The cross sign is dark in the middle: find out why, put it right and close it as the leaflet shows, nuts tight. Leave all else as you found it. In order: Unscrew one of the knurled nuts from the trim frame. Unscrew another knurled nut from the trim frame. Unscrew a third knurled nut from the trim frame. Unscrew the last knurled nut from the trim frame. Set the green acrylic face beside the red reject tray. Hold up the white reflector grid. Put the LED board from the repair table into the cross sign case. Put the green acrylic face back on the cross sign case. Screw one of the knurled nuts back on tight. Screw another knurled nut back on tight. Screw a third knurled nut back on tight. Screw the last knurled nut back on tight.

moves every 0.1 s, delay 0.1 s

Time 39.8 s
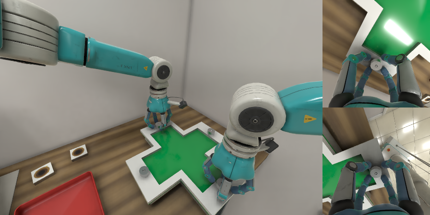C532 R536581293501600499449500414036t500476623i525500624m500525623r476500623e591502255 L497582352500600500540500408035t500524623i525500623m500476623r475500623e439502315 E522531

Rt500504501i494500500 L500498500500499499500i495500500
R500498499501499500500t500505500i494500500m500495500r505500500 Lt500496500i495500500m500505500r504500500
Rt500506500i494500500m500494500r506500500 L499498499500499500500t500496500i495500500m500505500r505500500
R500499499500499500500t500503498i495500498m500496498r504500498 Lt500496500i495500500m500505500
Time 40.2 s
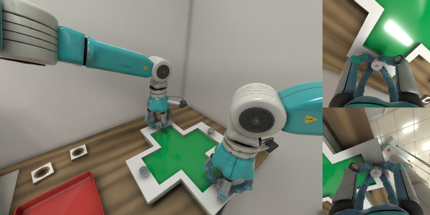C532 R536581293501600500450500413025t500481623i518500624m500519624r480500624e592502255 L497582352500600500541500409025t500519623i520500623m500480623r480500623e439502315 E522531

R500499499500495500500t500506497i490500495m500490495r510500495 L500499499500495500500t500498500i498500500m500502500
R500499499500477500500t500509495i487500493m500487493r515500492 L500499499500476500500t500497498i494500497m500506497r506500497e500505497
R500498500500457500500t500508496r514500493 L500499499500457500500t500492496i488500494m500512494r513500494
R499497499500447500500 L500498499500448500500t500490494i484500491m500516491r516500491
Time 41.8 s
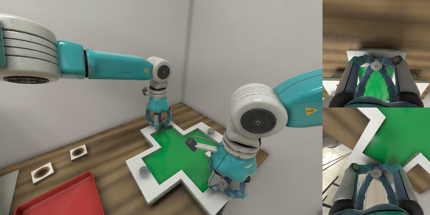C532 R536581293500600500578500562020t500484622i516500622m500517622r482500622e588489262 L497582352500600499495501600019t500516622i516500622m500483622r483500622e439510311 E522531

R501498499500445500500 L501498500501445500500
R501497499500445500500t500510495i486500492m499485492r517500491 L501498500501445500500
R501497499500445500500t500511494i484500491m499483491r519500490 L500498500500445500500
R501498500500445499500t500510495i485500492m499485492r517500491 L500498500500446500500e503509494
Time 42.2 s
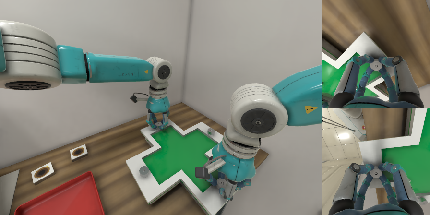C532 R536581293500600500509500600021t500484622i516500622m500517622r482500622e587487263 L497582352500600499424500565019t500516622i516500622m500484622r483500622e439512310 E522531

R500498500500445500500t500511494i484500491m499483491r519500490 L500498500500446500500
R500497500500446500500m499483491 L500498500501445500500
R500498500501449500500t500509496i487500493m499486493r516500492 L500498500501448500500t500492496i487500493m500514493r513500494
R500498501501467500500t500507496i488500494m499488494r514500493 L500498501500468500500t500491495i485500492m500516492r515500493
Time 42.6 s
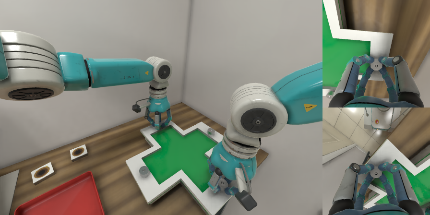C532 R536581293500600500435501576020t500484622i516500622m500517622r482500622e586485264 L497582351500600500400500492019t500516622i516500622m500484622r483500622e440516307 E522531

R500497501500488500500t500509495i487500493m499486493r516500492 L500498501500488500500
Rt500511495i484500492m499484492r518500491
Ri483500491m499483491r519500490
Rt500511494m499483491 L500499500500500500500
Rt500511494m499483491
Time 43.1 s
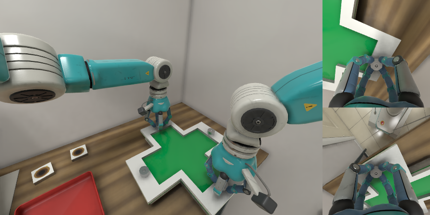C532 R536581293500600499427501569020t500483622i516500622m500517622r482500622e586485264 L497582352500600500402500480019t500516622i516500622m500484622r483500622e441516307 E522531

hold
Lt500489495i484500492r516500492
Rt500509495i486500492m499486493r516500492 Lt500491496i486500493m500514493r514500493
R500498500t500504498i494500497m500494497r507500497 L500498500500501500500t500496498i494500497m500506497r506500497
R500498500501503500500t500499500i501500500m500501500r499500500 L500498500500503500500t500501500i501500500m500499500r499500500
R500497500500519500500t500498500i502500500m500502500r498500500 L500498500500520500500t500502500i502500500m500498500r498500500
R500498500500540500500t500497500i503500500m500503500r497500500 L500498500501540500500t500503500i503500500m500497500r497500500
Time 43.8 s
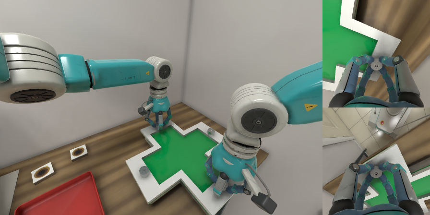C532 R536581293501600500431500572024t500482622i518500623m500519622r481500623e586485264 L497582352500600499401500485022t500518622i517500622m500483622r482500622e441516307 E522531

R500499499500552500500t500497500i503500500m500503500r496500500 L500498500500550500500t500503500i503500500m500496500r496500500
R500499498500554500500 L499499500500553500500m500497500r497500500
R500499499500554500500t500497500i504500500m500503500 L500499499500554500500i502500500
R500499499500555500500r498500500 L499499498500553500500i501500500
